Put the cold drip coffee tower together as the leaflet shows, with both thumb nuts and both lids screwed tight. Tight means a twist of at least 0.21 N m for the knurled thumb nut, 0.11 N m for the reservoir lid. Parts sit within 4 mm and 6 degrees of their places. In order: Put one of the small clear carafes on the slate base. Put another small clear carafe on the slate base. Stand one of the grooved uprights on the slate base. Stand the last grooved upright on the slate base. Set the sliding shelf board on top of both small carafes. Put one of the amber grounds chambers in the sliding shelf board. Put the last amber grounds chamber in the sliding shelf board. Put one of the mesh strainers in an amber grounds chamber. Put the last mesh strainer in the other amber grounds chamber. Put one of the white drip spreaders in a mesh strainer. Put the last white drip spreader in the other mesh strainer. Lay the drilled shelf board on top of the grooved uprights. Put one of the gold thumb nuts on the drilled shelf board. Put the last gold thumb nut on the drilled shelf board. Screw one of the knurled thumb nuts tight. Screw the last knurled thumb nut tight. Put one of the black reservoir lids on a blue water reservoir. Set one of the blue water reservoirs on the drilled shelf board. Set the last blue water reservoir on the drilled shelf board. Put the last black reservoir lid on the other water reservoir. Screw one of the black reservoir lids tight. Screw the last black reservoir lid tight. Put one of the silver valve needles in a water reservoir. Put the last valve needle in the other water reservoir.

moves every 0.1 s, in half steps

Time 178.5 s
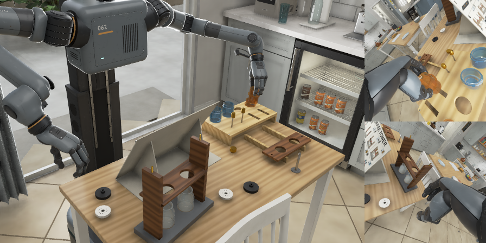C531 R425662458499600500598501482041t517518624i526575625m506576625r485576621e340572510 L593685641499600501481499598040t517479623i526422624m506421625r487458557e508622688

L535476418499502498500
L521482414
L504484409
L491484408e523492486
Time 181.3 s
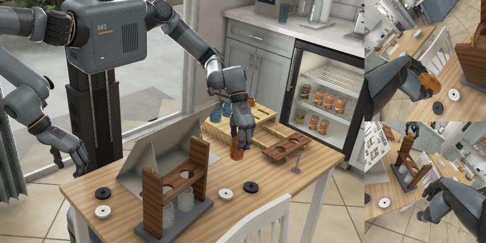C531 R425662458499600500598501482041t517518624i526575625m506576625r485576621e340572510 L551673509500600501468499595040t517479623i526422624m506422625r487458557e534641620

L456490416498492501500
L454492417498492501500
L453492419499494498500
L453492419499494498500
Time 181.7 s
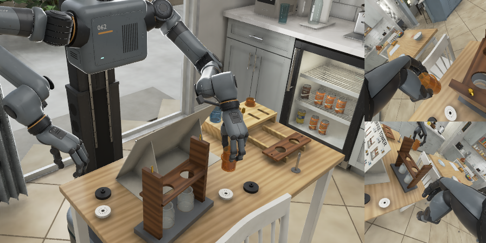C531 R425662458499600500598501482041t517518624i526575625m506576625r485576621e340572510 L542671491500600501463499593040t517479623i526422624m506422625r487458557e531641602

L452492417500492500500
L451492420498492501500
L439492430497492499500
L431494444499490498500
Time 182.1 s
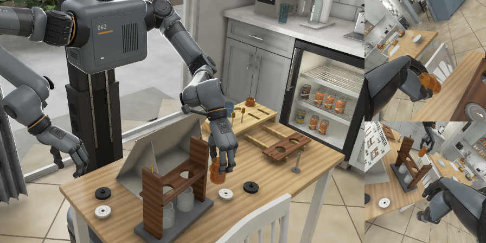C531 R425662458499600500598501482041t517518624i526575625m506576625r485576621e340572510 L530670474500600501458499591040t517479623i526422624m506422625r487458557e523637585

L421496462500488500500e470490456
L417496480498488501500e486488471
L420500496497488499500e493490486
L425502505497490499500e496490489
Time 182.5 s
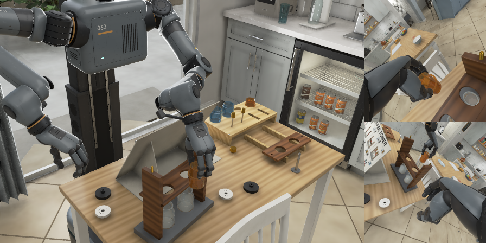C531 R425662458500600500598500482041t517518624i526575625m506576625r485576621e340572510 L513669469500600500450500586040t517479623i526422624m506422625r487458557e519635578

L434504511500492500500
L440502510501492502500
L448502510501494502500
L457502509500494500500
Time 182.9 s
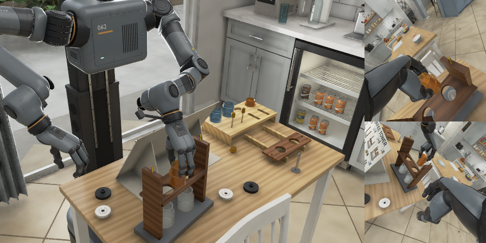C531 R425662458500600500598501482041t517518624i526575625m506576625r485576621e340572510 L500670471500600500445500583040t517479623i526422624m506422625r487458557e515636576

L465502508500494500500e489502493
L469502509
L479500505502498499500
L486500503
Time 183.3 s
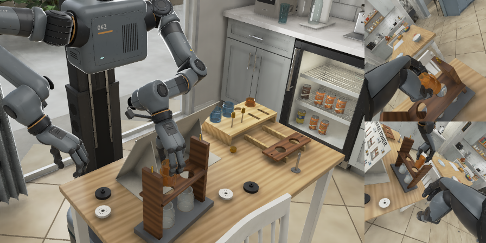C531 R425662458500600500598501482041t517518624i526575625m506576625r485576621e340572510 L493670472500600500442500582040t517479623i526422624m506422625r487458557e513637575

L494500500500498500500
hold
hold
hold
L498502501
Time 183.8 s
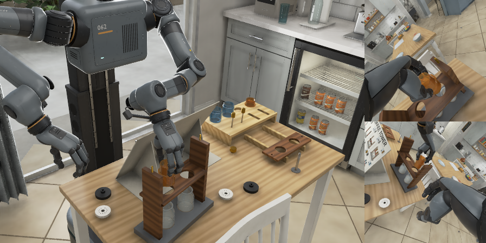C531 R425662458500600500598501482041t517518624i526575625m506576625r485576621e340572510 L492670472500600500441500581040t517479623i526422624m506422625r487458557e513637575

L498504501
L498508501
L498510501
L498512501
